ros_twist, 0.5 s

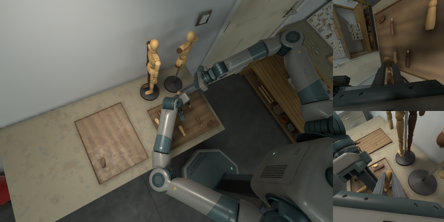R 672 -69 150, 34 58 -74, 59 -74 -32, 22. L 615 -81 108, -12 -67 -73, 21 70 -68, 21. Base. Camera 530 405 1028, 14 -35 -93, -73 -66 14

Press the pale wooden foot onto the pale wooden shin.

right_twist: {linear: {x: 0.000, y: 0.000, z: 0.000}, angular: {x: 0.00, y: 0.00, z: 0.00}}
right_gripper: {position: 0.000}
left_twist: {linear: {x: 0.014, y: 0.004, z: 0.010}, angular: {x: 0.00, y: 0.00, z: 0.00}}
left_gripper: {position: 0.000}
cmd_vel: {linear: {x: 0.000, y: 0.000}, angular: {z: 0.000}}
